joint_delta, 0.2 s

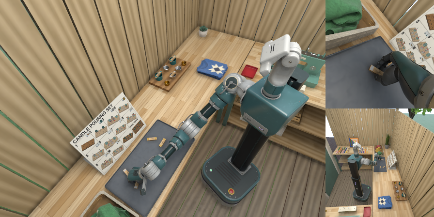R joints 43 10 -22 57 -10 -79 64, 699 -222 21, 0 1 -100, 65 -76 -1, 15, tips 15 32 124, 23 62 125, 7 62 125, -10 40 63, -21 39 57. Torso joints 697. Base. Camera 745 206 1187, -33 -51 -79, -79 61 -6

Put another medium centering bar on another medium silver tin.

R501501501507501493497485t500503500i500498500m500498500r499501498l500500499
